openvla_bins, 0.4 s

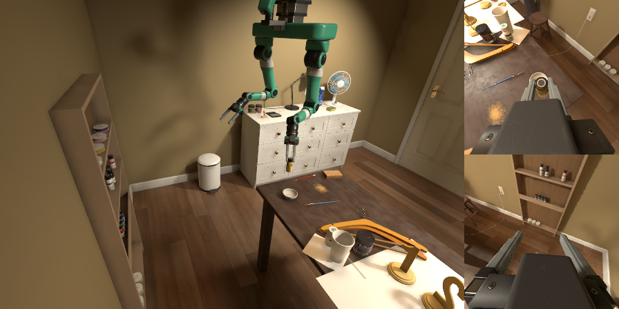R -46 -238 1636, -63 74 -24, -67 -37 64, 80. L 333 30 1348, -13 95 -27, -99 -10 14, 24. Base. Camera 1638, 2 -88 -48

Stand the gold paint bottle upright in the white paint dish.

128 128 128 128 128 128 255 131 182 112 128 128 128 1 128 128 128
